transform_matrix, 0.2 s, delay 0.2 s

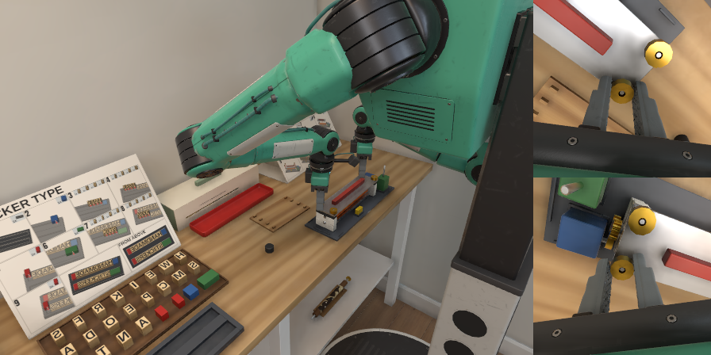R 341 -284 90, 0 0 -100, -51 86 0, 22. L 340 -34 88, 0 0 -100, -50 87 0, 22. Base. Camera -172 723 694, 61 -63 -49, -74 -67 -5
right matrix: -0.863 -0.505 -0.005 0.341 -0.505 0.863 -0.001 -0.284 0.005 0.001 -1.000 0.090; gripper: 0.022
left matrix: -0.868 -0.497 -0.003 0.340 -0.497 0.868 0.000 -0.034 0.003 0.001 -1.000 0.088; gripper: 0.022
base: 0.000 0.000 0.000

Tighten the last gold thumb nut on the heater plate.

right matrix: -0.422 -0.907 0.003 0.341 -0.907 0.422 0.000 -0.283 -0.002 -0.002 -1.000 0.089; gripper: 0.033
left matrix: -0.425 -0.905 -0.004 0.340 -0.905 0.425 -0.002 -0.035 0.003 0.003 -1.000 0.090; gripper: 0.033
